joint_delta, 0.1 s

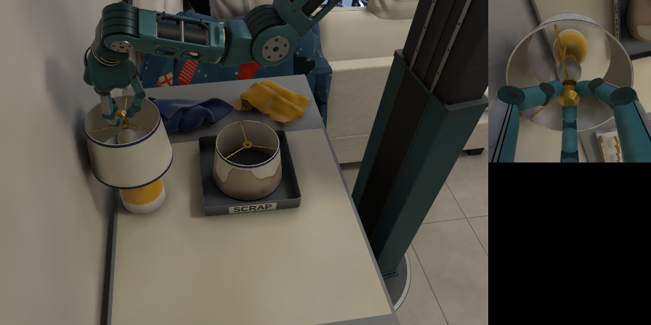R joints 1 37 73 -31 -83 -131, 612 -61 294, 1 0 -100, -60 80 -1, 18, tips 0 -18 151, 14 8 151, -16 9 151. Torso joints 844. Base. Camera 544 673 921, -18 -64 -75, -96 27 0

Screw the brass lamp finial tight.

R493523427463484601503t500530481i465480471m535480472 T499 B500500500
